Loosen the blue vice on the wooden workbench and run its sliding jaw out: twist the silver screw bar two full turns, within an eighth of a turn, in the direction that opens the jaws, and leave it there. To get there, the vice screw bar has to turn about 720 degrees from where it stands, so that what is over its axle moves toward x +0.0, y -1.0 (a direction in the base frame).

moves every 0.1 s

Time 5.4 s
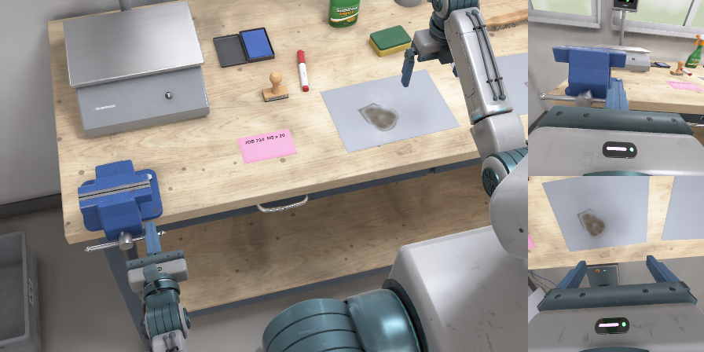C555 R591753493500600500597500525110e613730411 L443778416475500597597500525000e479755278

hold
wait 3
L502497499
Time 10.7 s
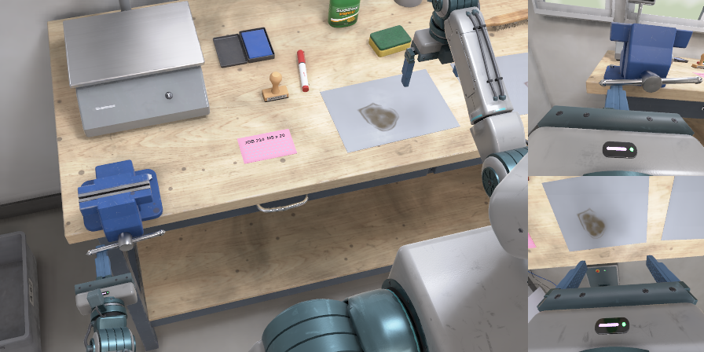C555 R591753493500600500597500525110e613730411 L416790409475500597597500525000e465750282

hold
hold
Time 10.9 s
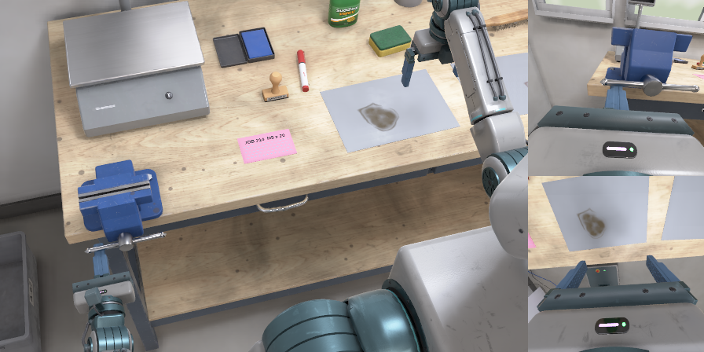C555 R591753493500600500597500525110e613730411 L416789409475500597597500525000e464749282

L501497500
hold
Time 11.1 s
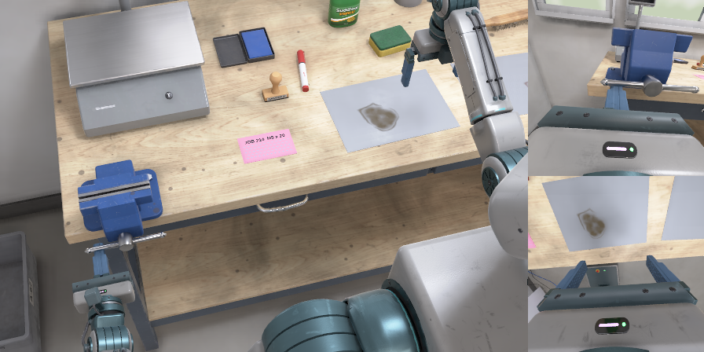C555 R591753494500600500597500525110e613730411 L416789409475500597597500525000e464749282

hold
L500492499
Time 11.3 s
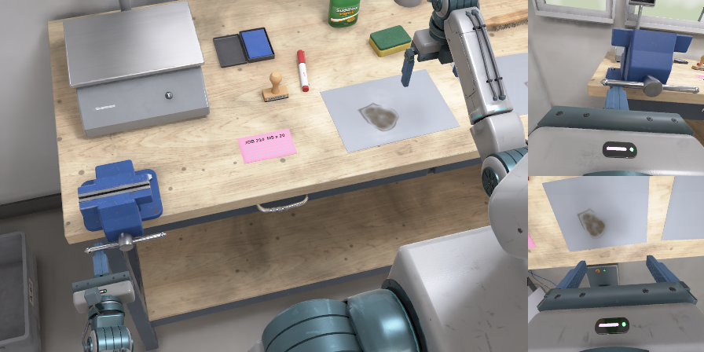C555 R591753494500600500597500525110e613730411 L416788409475500597597500525000e464749282

L499487498
L500478497
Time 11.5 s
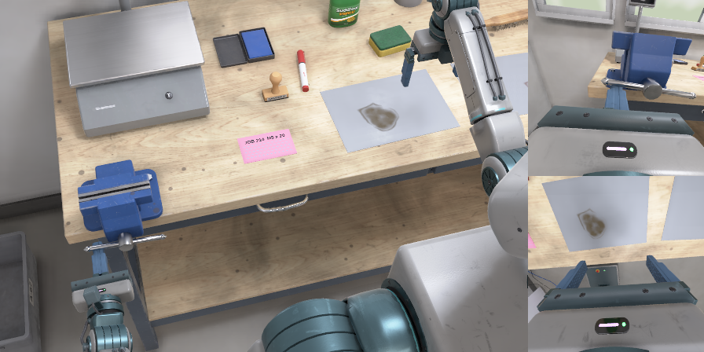C555 R591753494500600500597500525110e613730411 L415787409475500597597500525000e464749281

L503472497
L510468498
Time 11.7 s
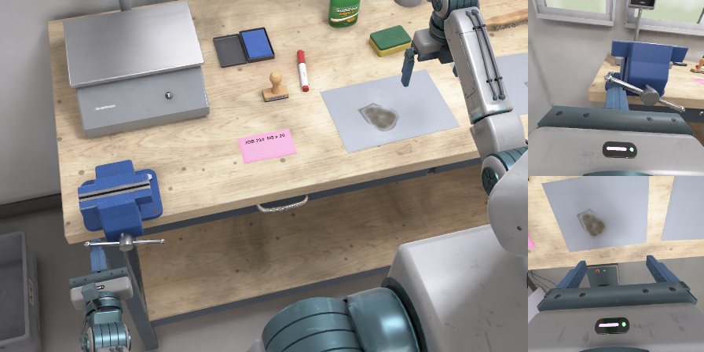C555 R591754494500600500597500525110e613730411 L416783409475500597597500525000e462747279

L517466500
L524467501
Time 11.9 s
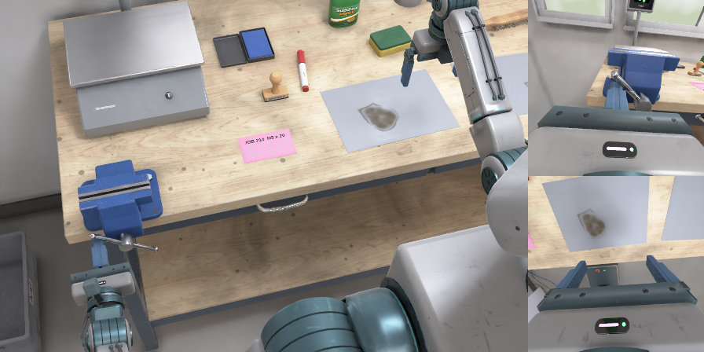C555 R591753494500600500597500525110e613730411 L418778409475500597597500525000e461745276

L529470502
L533476504
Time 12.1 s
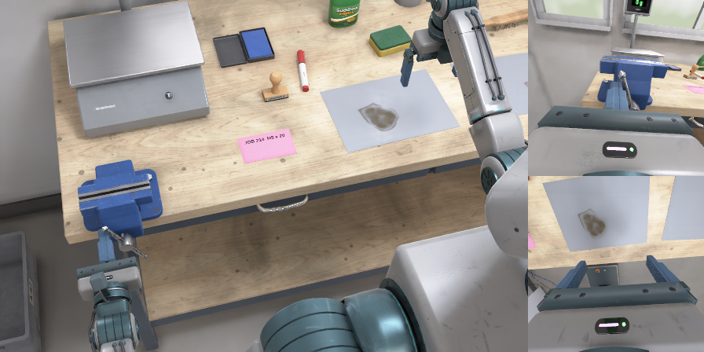C555 R591753494500600500597500525110e613730411 L422774410475500597597500525000e461744274

L536482506
L538490507
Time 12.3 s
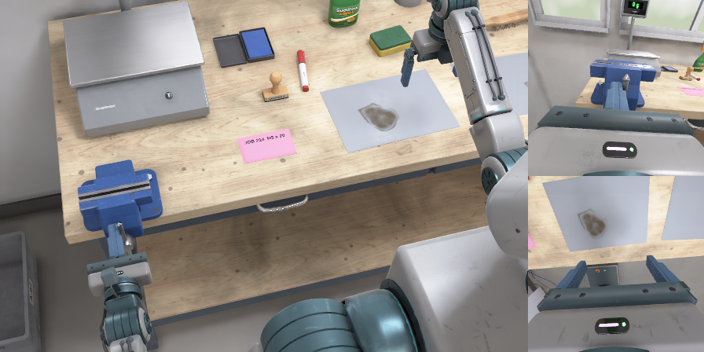C555 R591753493500600500597500525110e613730411 L428771411475500597597500525000e463745273

L539498508
L539506508
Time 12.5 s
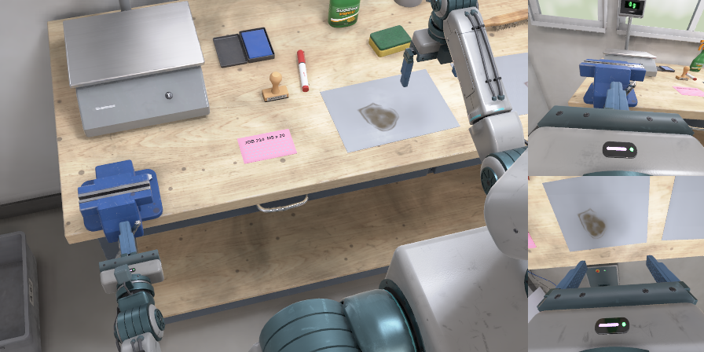C555 R591753493500600500597500525110e613730411 L433772412475500597597500525000e467748273

L537515508
L532523506
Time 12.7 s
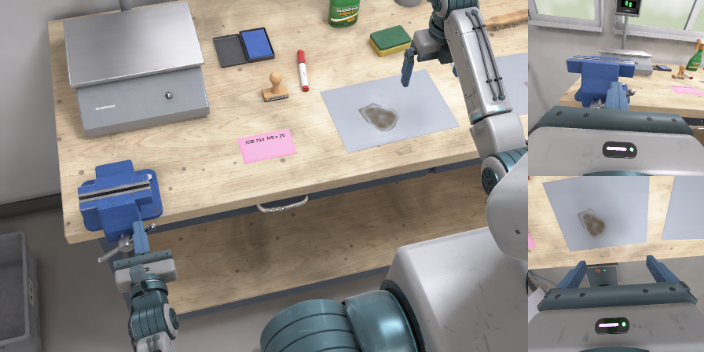C555 R591753493500600500597500525110e613730411 L439774413475499597597500525000e472751274

L525530505
L516534503
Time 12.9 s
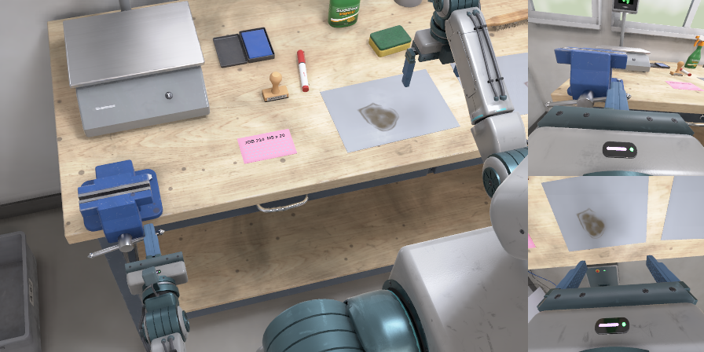C555 R592753493500600500597500525110e613730411 L443779414475499597597500525000e478754276

L508536501
L499537498
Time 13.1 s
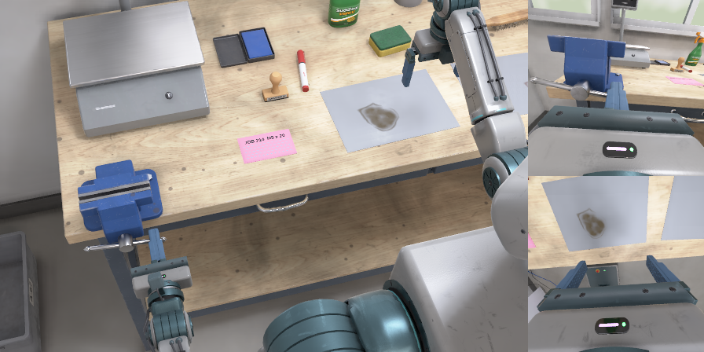C555 R592753493500600500597500525110e613730411 L444785415475499597597500525000e482756278

L492537496
L484535493
